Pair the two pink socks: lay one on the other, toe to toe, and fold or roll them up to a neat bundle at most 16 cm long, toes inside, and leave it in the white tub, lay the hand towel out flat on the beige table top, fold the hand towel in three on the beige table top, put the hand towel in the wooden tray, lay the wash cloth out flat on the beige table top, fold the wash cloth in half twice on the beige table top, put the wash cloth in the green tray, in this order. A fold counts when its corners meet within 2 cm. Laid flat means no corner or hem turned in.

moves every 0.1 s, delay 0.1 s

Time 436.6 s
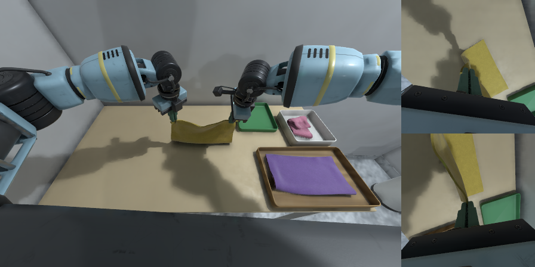C552 R530606340493597524503476597003e598531289 L471606341493599508570499571003e408547299 E503552

R500523474502500499500 L500524474499500500500
R501523475502500499500 L499524474499499500500
R501525475 L499524474
R501523476502500499500 L500523475499500499500
R501521476502500499500 L500523476
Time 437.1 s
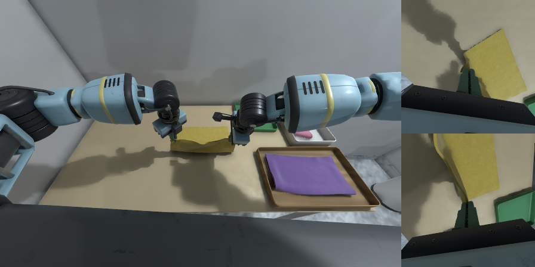C552 R531619327494596528503472596003e600535288 L471619327494600507570499572003e403554296 E503552

R501521475502500499500 L500523477499500500500
R500521475502500499500 L501523476
R500522474502500500500e499512502 L501522476499500499500
R500521475502500500500 L501523475e497511497
R500519477502500499500 L501521477
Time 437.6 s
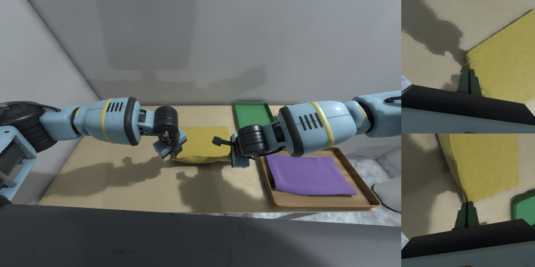C552 R531631312495595531503469595003e601541289 L471631313495600506570500571003e401561294 E503552

R500517479 L502518480
R500516481501501500500 L501517483
R500513486 L500513486499500499500
R500511489501500499500 L500509489
R500510492 L500508491
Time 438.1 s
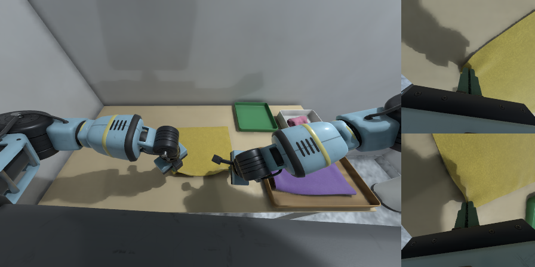C552 R531639303496594533503467594003e600549289 L472640305495600505570500571003e400566293 E503552

R500508494 L500507493
R500506495 L499506494
R500505497 L499505496
R500504497 L499504497
R500504497 L499503498
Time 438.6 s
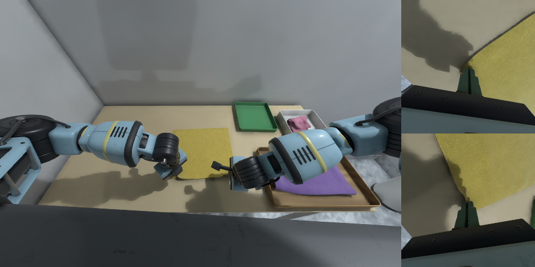C552 R531642301496594534503466594003e600552289 L472643302496600505570500571003e400568292 E503552

R500503498500500500500 L499502499
L500501499
L500501500
L500501500
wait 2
R500503497497500500515 L499501499500500500514
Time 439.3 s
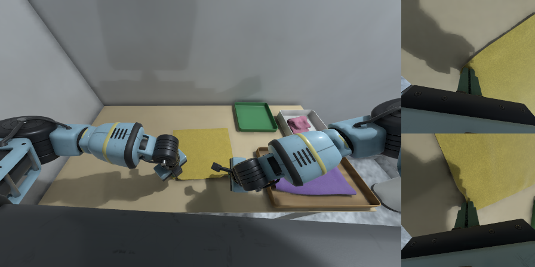C552 R531642301496594535503465594003e599552289 L471643301496600505570499571003e400568292 E503552

R500503496495500500513 L497501497500500500516
R500503496494500500500 L497501497
R499500497494500500506 L497500497500500500507
R500499497494500500500e498493502 L497501497
R500500497495500500508 L497501497500500501507
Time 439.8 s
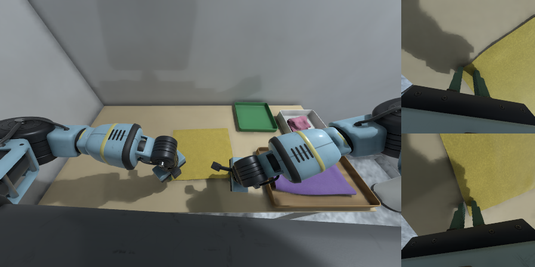C552 R531643299496596526503474597022e599551290 L470643300496600505570499571025e398568291 E503552

R500500497495500500500 L497501497
R500500497494500500506 L497501497500500500507
R500500497494500500500 L497501497
R499500497495500500506 L497501497500500500507
R500499497495500500500 L497501497
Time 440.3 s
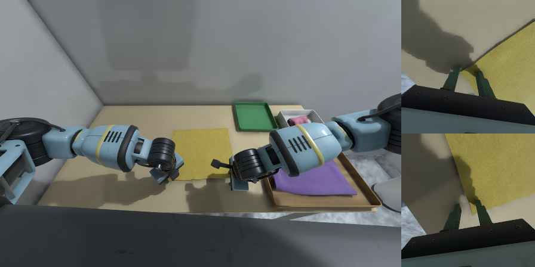C552 R531642297496599517503483599034e599549290 L469643298495600505570499571039e397568290 E503552

R500499496495500500500 L498501497
hold
R500500499499500500500 L499500499
R500497500 L499497500
R500494500 L500494500
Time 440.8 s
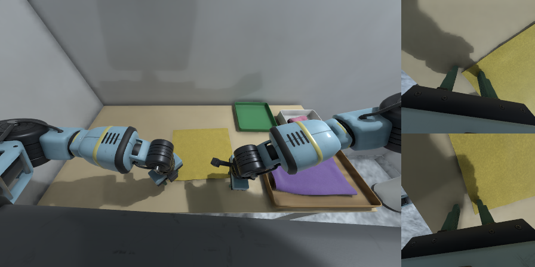C552 R531642295496599510503490599040e599548289 L468643297495600505570499571046e396568290 E503552

R500490500 L500489501
R500486500 L500485501
R500483500 L500483501
R499483500e501485499 L500483500
R499483499 L500483500
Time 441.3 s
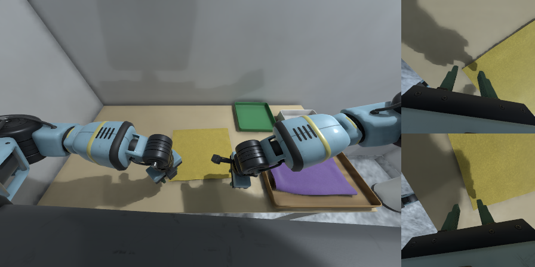C552 R531635296496599511503490599040e600543289 L468636297495600505570499571046e395564290 E503552

R500484499 L500484500
R501489500 L500489500
R501492501 L500493500
L500497500
hold
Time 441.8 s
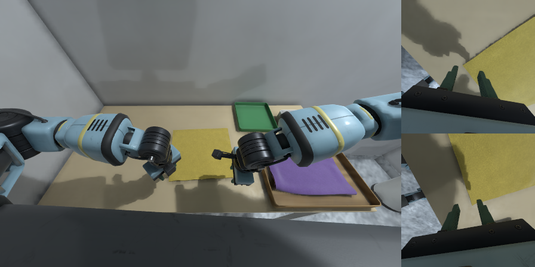C552 R531629296496599511503490599040e602539288 L468630297495600505570500571046e394561291 E503552

hold
R500499503 L500498502500499500500
R500498507500499500500 L500497505499497499500
R500498513499498499500 L500497510499495499500
R500497519499498499497 L500497516499493499500e500494501
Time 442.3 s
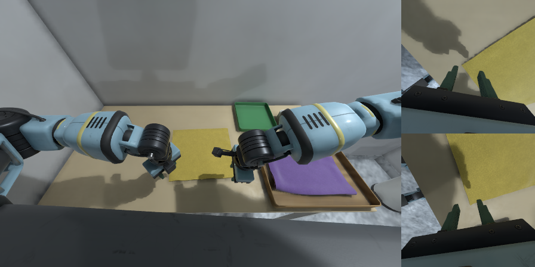C552 R531628298497599510502490599040e602539288 L468629299496600504568500574046e394561291 E503552

R500496527499498499507 L501496523499491498500
R502497533499498499500 L501495527499489498496
R503498534498497499500 L501497530499488498500
R503496535498497498496 L501497533499487498500
R502497536499498498500e489499505 L500498534499486498500
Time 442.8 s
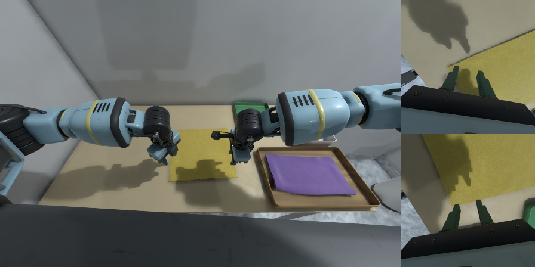C552 R532627316499600507497493600037e598539290 L468627315499600501550499587042e396560292 E503552

R502499537499498499500 L499498536499486499497
R502500538499499500500 L499500536499487499507
R503501539499500500500 L500501535500487499500
R502502539499500500500 L501502535500487500500
R500505537499500500500 L500504535500488500496
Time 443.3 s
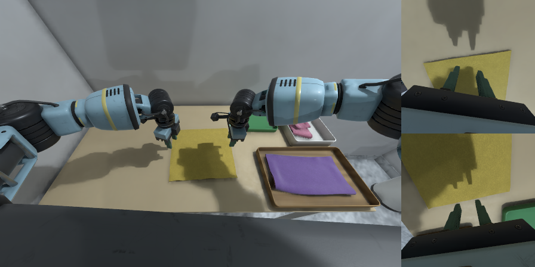C552 R533627337500600504495496600033e591543293 L468627335500600499526501597039e403560295 E503552

R500508536499500500500 L500506535501488500500
R501509536499500500500 L501508535501487500500
R501510536499500500500 L501509535501487500500
R501511534499500499500 L500509533501489500500
R500510528 L500508527501491500500
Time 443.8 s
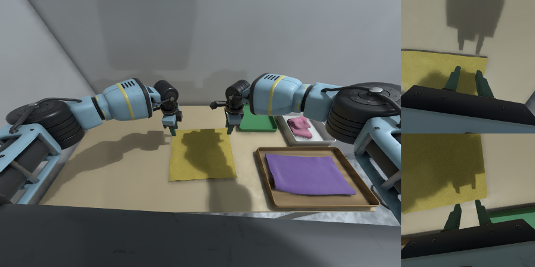C552 R533632356500600500495500600033e576552297 L468631354500600500503500600035e414563299 E503552

R501508522500500500500 L500507521501493500497
R501505515 L500506515501495501500
R501504509500500500500 L499505509501497501500
R500502504
hold
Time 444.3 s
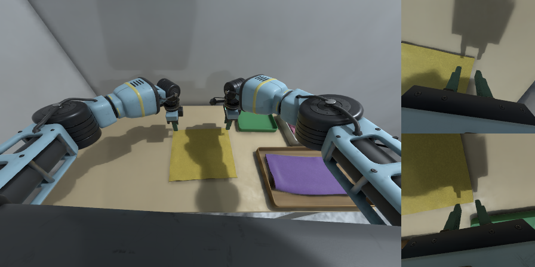C552 R533635364500600500495500600033e566558297 L467634361500600500494500600032e421564300 E503552

L500500500500500500500
hold
hold
hold
R500501499
R500503498 L500502499
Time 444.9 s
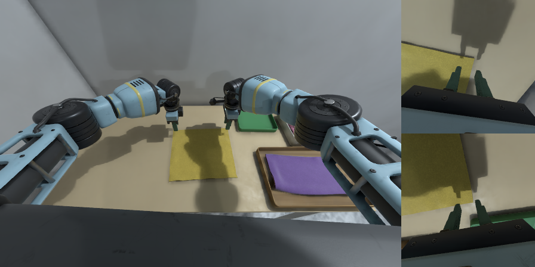C552 R533635363500600500495500600033e566558297 L467634361500600500495500600032e421564301 E503552

R501505497 L499505497
R501508495 L497508497
R500510495 L497511497
R500511496 L498512497
R500512497 L499512498
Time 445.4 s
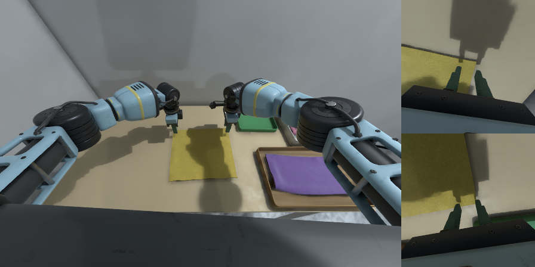C552 R533639362500600500495500600033e568559297 L467638359500600500495500600032e420566300 E503552

R500512498 L499511498
R500511499 L500511498
R500509500 L500509499
R499506500 L500506500
R499504500 L500504500
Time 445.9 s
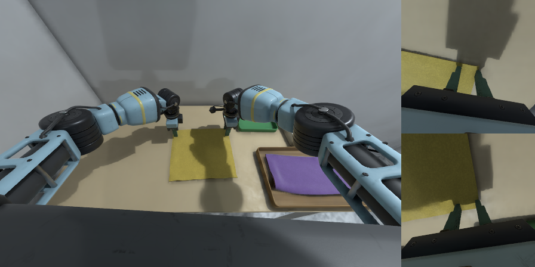C552 R533644361500600500495500600033e567563297 L466644359500600500495500600032e421569299 E503552

hold
hold
L500503500
R500504500500500500495 L500503500500500500496
L500503499
R500504499500500500496 L500503498500500500490
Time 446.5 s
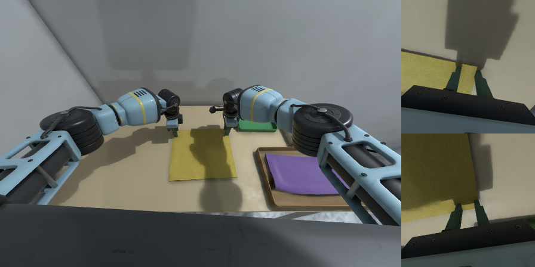C552 R533644361500600500495500600029e566563297 L466644359500600501495499600032e421569300 E503552

R500504498 L500503498499500500490
R500504498500500500497 L500503498
R500504497 L499503497500500500500
R500503497500500500495 L499503497500500500494
R501503497 L499503497
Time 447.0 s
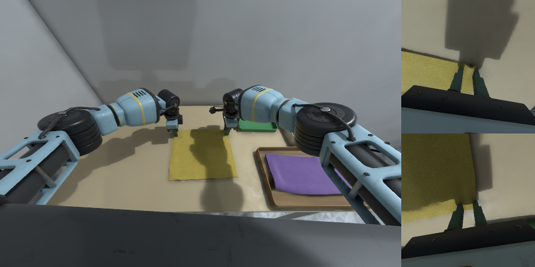C552 R533644360500600500495500600018e568562297 L466644357500600501495499600018e420569299 E503552

R501504497499500500496 L499503497500500500496
L499503496
R501504497500500499495 L499503496499500500496
R501504496
R500504496499500500496 L499503498499500501496
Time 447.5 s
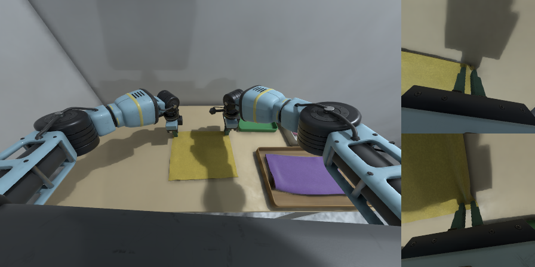C552 R533644359500600501495499600013e570561297 L466644356501600501495500600013e418569299 E503552

R500504497499500500500 L499503498
R501504497499500500497 L499503498
R501504497500500500497 L499503498500500500500
R501504498500500499505 L499503498500500500497
R501504498499500499500 L499503499
